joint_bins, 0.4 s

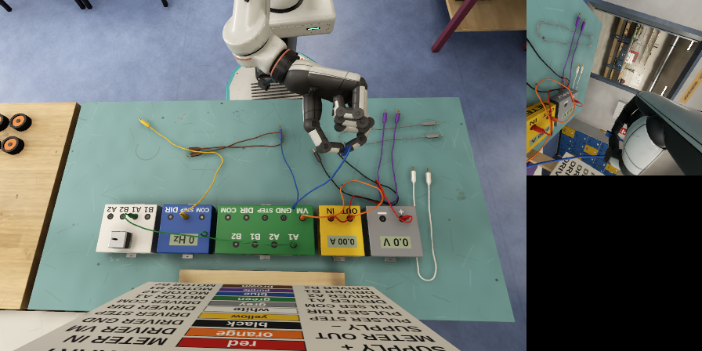R joints 12 19 103 -68 -68 2, 782 61 273, 94 16 -31, -16 99 2, 0, tips 25 54 154, 26 78 157, 10 64 89, -14 61 80, -31 59 73. Torso joints 495. Base. Camera 983 -98 774, -32 -2 -95, 7 100 -5

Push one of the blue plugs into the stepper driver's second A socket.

141 147 124 127 120 131 0 128 128 128 128 128 129 128 128 128 128 128 128 128 129 127 128 128 128 128
